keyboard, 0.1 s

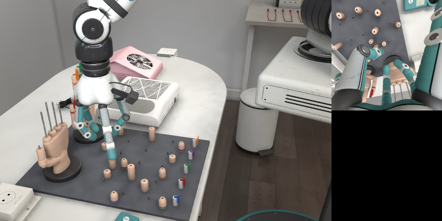R -149 435 664, -1 100 0, -100 -1 -1, 33, tips 0 -24 146, 112 -37 129, 14 20 147, -15 20 147, -113 -36 129. Camera 598, 0 50 87, 100 1 0

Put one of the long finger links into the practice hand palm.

> d14 f16 w3 q2
